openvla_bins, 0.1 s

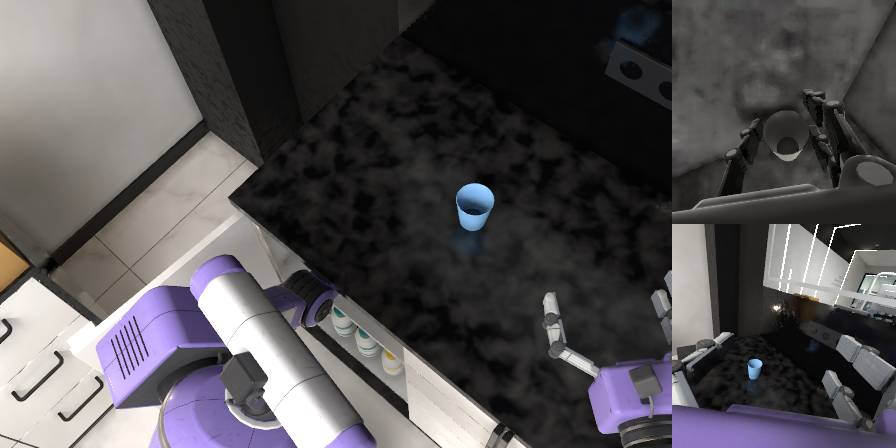R 332 80 847, -7 -85 52, 99 -11 -4, 128. L 354 -99 1698, 81 -11 57, 48 68 -55, 62. Camera 2070, -11 -45 -88

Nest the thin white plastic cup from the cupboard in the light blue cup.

128 128 128 128 128 128 255 125 128 125 128 128 128 121
